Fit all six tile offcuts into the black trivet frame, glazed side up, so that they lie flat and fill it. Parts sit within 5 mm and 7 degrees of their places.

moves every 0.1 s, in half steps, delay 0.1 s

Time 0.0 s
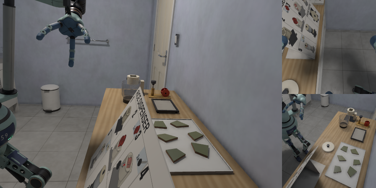C518 R439516406510565425409537520142t500418647i571541647m429541647e347465445

hold
R500494500
R500480500e499482502
R498464499e499464502
R500454500e499458502
R502452501e499460502
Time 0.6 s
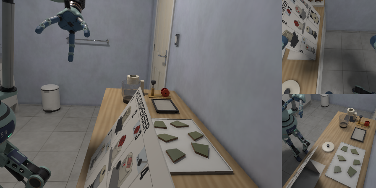C518 R438510405510565425409537520142t500418647i571541647m429541647e347461445

R500454500e500460500
R501464498e502460501
R501482498e502468501
hold
hold
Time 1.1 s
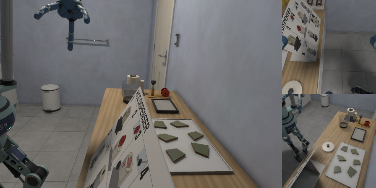C518 R439501405510565425409537521142t500418647i571541647m429541647e347450445

hold
hold
hold
B503500501
B512501505
B523501510
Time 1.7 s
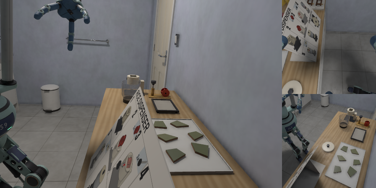C518 R439501405510565425409537520142t500418647i571541647m429541647e347450445

B535502515
B545502519
B552503523
B559504526
B562504527
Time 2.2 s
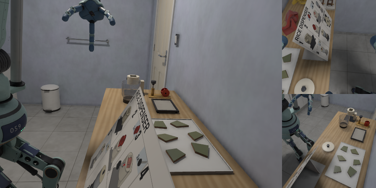C518 R461501410514565425408537515142t500418647i571541647m429541647e367450444

B565504528
B564504528
B561504527
B556504525
B549503522
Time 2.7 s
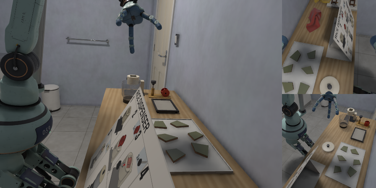C518 R500501421522565427407537505142t500418647i571541647m429541647e402450445

B541502518
B531501514
B521501509
B510501504
hold
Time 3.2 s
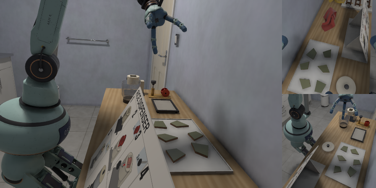C518 R522502430526565429407537499142t500418647i571541647m429541647e423450447

hold
hold
hold
hold
hold
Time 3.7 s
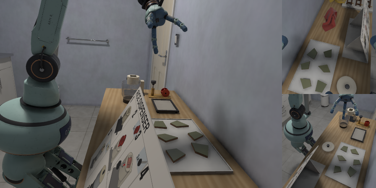C518 R522501430527565429407537499142t500418647i571541647m429541647e423450447

hold
hold
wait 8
R503506499504508493500
R504512500511516486500
R506518501519524476500
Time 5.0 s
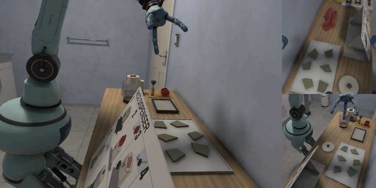C518 R522502430526566429409540504142t500418647i571541647m429541647e424450448

R508524502526534469500
R511530502531546460500
R515536502538556453500
R516536505538560453500
R514534504538562453500
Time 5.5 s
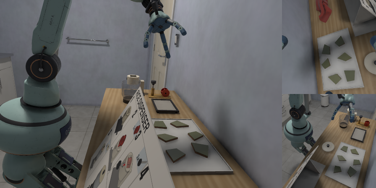C518 R525511431525575438440562551142t500418647i571541647m429541647e426451448

R514534504538564453500
R514534504537564457500
R514534504538566460500
R515532502538568460500
R515528502535568460500
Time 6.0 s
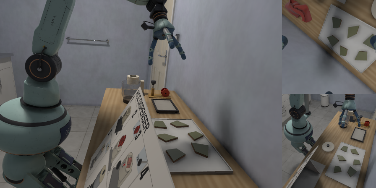C518 R529520432523584451511548587142t500418647i571541647m429541647e430452448

R512528503536570463500
R512526503535572465500
R514524504534570467500
R513518501531560472500
R512514500525550478500
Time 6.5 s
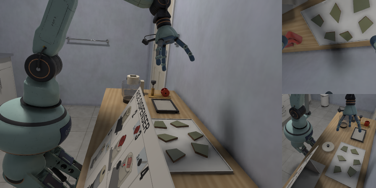C518 R534527433525589463575507565142t500418647i571541647m429541647e433453447

R509510501518536485500
R504508500512524491500
R503504499509516493500
R502502501505510496500
hold
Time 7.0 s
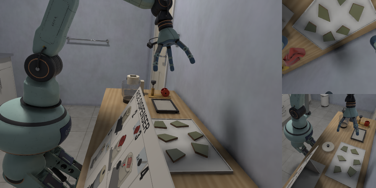C518 R535529433525591468590490543142t500418647i571541647m429541647e434454446

hold
hold
R503504499505508496500
R507506500510520492500
R509508501514532488500
R512510500521544485500
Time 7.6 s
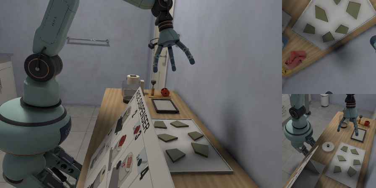C518 R536530433526591469592486536142t500418647i571541647m429541647e435454446

R514512497527558481500
R517514494532568477500
R521516496533572476500
R520516498535574477500
R520514498536574479500
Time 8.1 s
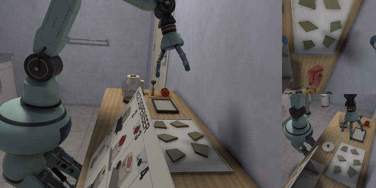C518 R540534433529593477590466473142t500418647i571541647m429541647e438455445

R520514493535574481500
R520512491536574482500
R520510491537574480500
R520508491536572482500
R521508489537574485500
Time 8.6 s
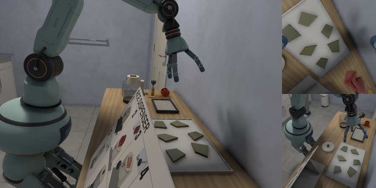C518 R546538431534593487541473413142t500418647i571541647m429541647e440457443

R523506486539574486500
R521506485537572485500
R518506485533564487500
R513506489527550490500
R511504493520536493500
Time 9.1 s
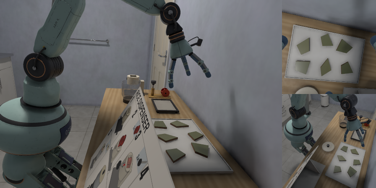C518 R551539427541591494473505404142t500418647i571541647m429541647e443458441

R508502495514524497500
R505502496508516498500
R503502499504508498500
R502500501501504498500
hold
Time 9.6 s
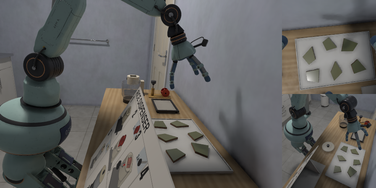C518 R553540426543590495453518414142t500418647i571541647m429541647e444458441

hold
hold
R500512504502502504500
R500528512505506508500t500505500i495497500m505497500
R502544520506512510500t500512500i490494500m510494500
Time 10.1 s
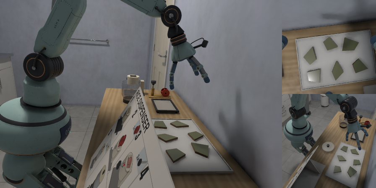C518 R553542427542591496451518415142t500418647i571541647m429541647e445459441

R501558526508516514500t500511500i490494500m510494500
R500578535510522518500t500509499i491495499m509495499
R499592541510526522500t500506500i491495500m509495500
R500596542509526524500t500505500i490495500m510495500
R501592540509526524500t500506500i490494500m510494500
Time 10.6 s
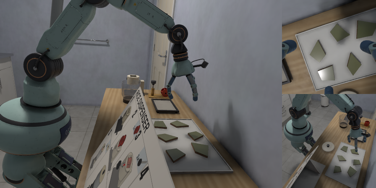C518 R553562436525597497432515428113t500434647i555532647m445532647e456466442

R498592538507526523500t500507500i490494500m510494500
R497594536506524522500t500508500i490494500m510494500
R500586531505520519500t500508500i490494499m510494499
R502572524504516516500t500508500i490494496m510494496
R500550516503510511500t500509500i496497499m504498499
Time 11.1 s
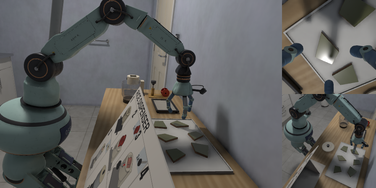C518 R553585445506600499417504444085t500444647i541524647m459524647e472482445

R498536511501506505500t500509500i497498497m503498497
R500522504501504503500t500511496
R501512503t500507499i489494495m511494495
Rt500503498i500500499m500500499
R500502500t500507499i493496498m507496498
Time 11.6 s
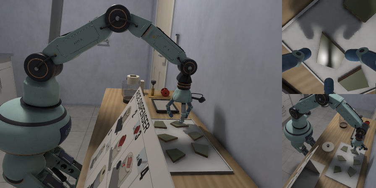C518 R552594448500600500414500449059t500459645i531518641m469518641e477489446

Rt500501497i505503501m495503501
hold
R500504500i505503501m495503501
R497520498t500499500
R495536497
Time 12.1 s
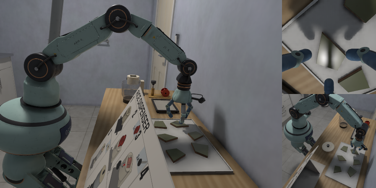C518 R552595448500600501414500449064t500460642i535520642m465520642e477489446

R497540498
R498538499t500502498i496498494m504497494
R497532501t500506493
R497530501i496498494m504497494
hold
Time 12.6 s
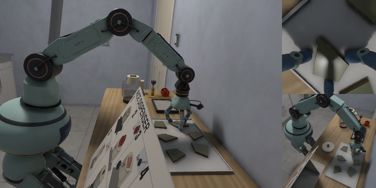C518 R552603448501600501414502449057t500462637i531518636m469517636e479492446

R497520498498500503500t500508497i495497497m505498497
Rt500507498i494497498m506497498
R497518501t500505500i498499500m502500500
Rt500499505i496498500m504498500
R497514501i494496499m506497499
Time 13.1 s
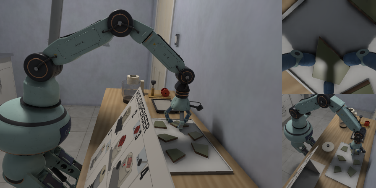C518 R552604448501600500414501449049t500468633i529517633m471516633e480493446

R497504498
R497496498
R498488499i494498498
R500482500
R502478501t500503499
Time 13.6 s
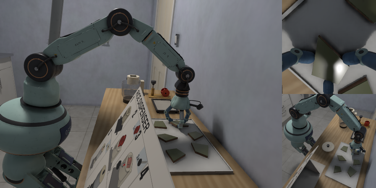C518 R552602447500600500414500449050t500466638i529515634m472515633e479492446

R500480500
R500488500
hold
hold
hold
R497484505500498496500m505499499
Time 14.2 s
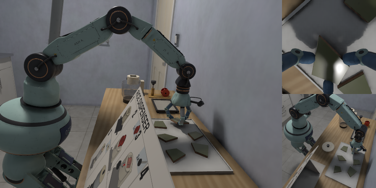C518 R552599447500600500414500449049t500467638i529516634m472515633e478490446

R496470511500492488500
R490462524502484478500
R481464540501474470500
R472466562499458467500
R467474583496446467500
